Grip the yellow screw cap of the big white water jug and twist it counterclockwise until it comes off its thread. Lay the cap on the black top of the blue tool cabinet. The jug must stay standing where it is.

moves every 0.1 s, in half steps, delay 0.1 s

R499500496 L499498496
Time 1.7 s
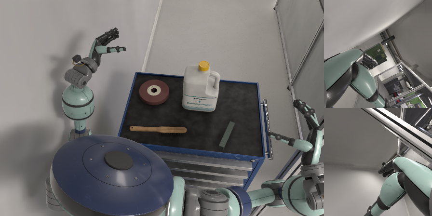C553 R583662355428484567567460563096t515488623i521606624m504606625r487607622e601755334 L456671457593487534535499406096t515512623i521394624m504394625r487393622e407756395

Lt500501499i500498499
R499498496 Lt500508497i500491496m500495498r500498499
Lt499515492i500485492m500486492r500491495
Lt501520487i500479486m500484489r500485490
Lt501517487i500482485m500485488r500483488
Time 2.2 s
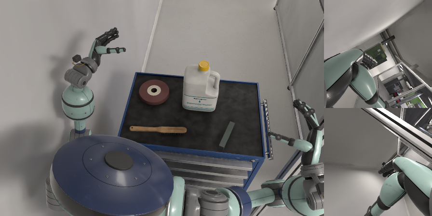C553 R583662355427484567567460563096t515488623i521606624m504606625r487607622e601755334 L456671457593487534535499406096t515519620i521389622m504388623r487390620e407756395

Lt499510490i500489489
Lt499506494m500492493r500492494
Li500498498m500495496r500494495
Lt500499500i500501500m500499499r500498498
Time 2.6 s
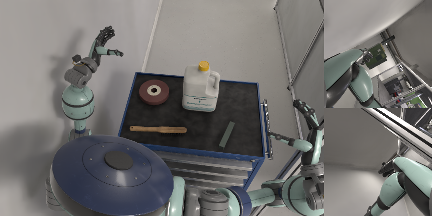C553 R583662355427484567567460563096t515488623i521606624m504606625r487607622e601755334 L456671457593487534535499406096t515536607i521371608m504372609r487372607e407756395

R496506512497502495500t500503501i500497501m500496500r500496500 L506506498499502503500t500498501i500501501m500501501
R488518540491504487500t500507501i500493501m500493500r500493500 L520518501499502506500t500495503i500503502m500502501
R479528565483506483500t500510501i500490501m500490500r500490500 L529530504498504508500t500500501i500499500m500499500
R473532584479508480500t500511500i500490500m500489500r500490500 L537538504498506511500t500497502i500502501m500501500
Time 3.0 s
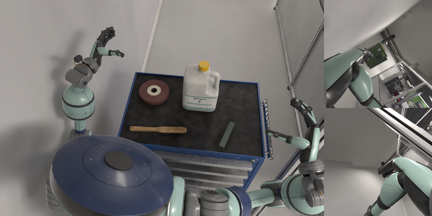C553 R582664359428489568566459563096t515491624i521602625m504603625r488603622e601756334 L458673457594489534534500406096t515534607i521372608m504372609r487371606e407757394

R468532590476510480500t500506501i500498500m500498500r500494500 L539540504499506513500t500501499i500499500m500500501
R464530593475510481500t500519501i500490501m500495500r500496500e504496495 L539542504499506513500
R463528591473512482500t500502500i500498500m500498500e513482498 L538542505498508511500i500499500
R462528592471512483500t500507500i500496500m500497500 L538542505498508511500t500501500
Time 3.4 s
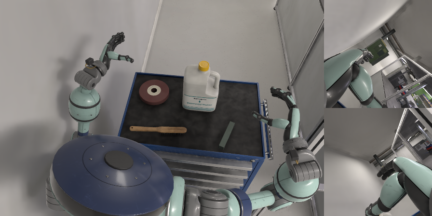C553 R575673381433514573564461567069t515508626i521590626m504593625r488593622e602755332 L467684459596499529529501404096t515534608i521372609m504372610r487371606e409761392

R460526593471514486500t501516498i500491500m500493500 L538542505498506511500
R462524592471516486500t500495499i500501499m500499500e527436515 L539542504496506512500
R462524589472516488500e515432539 L538540503497506514500
R463522584472518490500e506430554 L535538505499506513500
